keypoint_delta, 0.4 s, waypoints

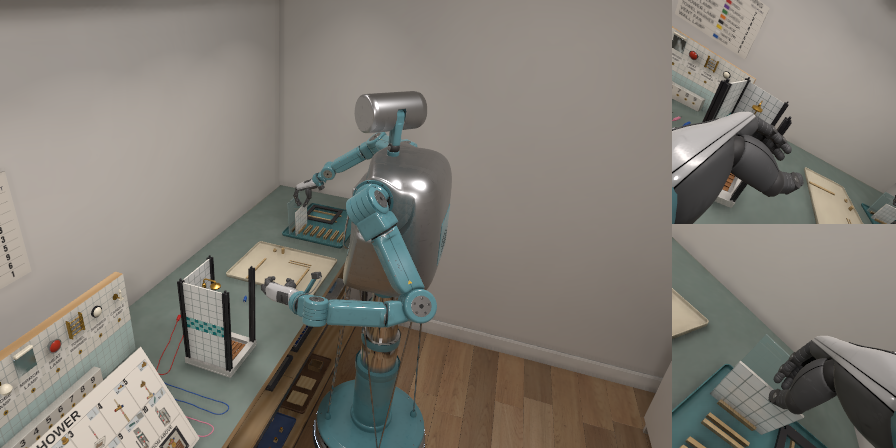R -106 982 2104, -10 99 3, -94 -10 33, 10, tips 15 34 124, 21 59 125, 4 59 125. L -121 844 1248, -4 26 97, 100 0 4, 31, tips 15 -23 125, 21 -70 125, 4 -70 125. Base. Camera 1125, 3 46 89, 100 -6 0

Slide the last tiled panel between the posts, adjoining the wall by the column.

R500508502504501499495501502t500499500i500500500m500502500 L500500500495500500504500500t500500500m500500500 B500500500
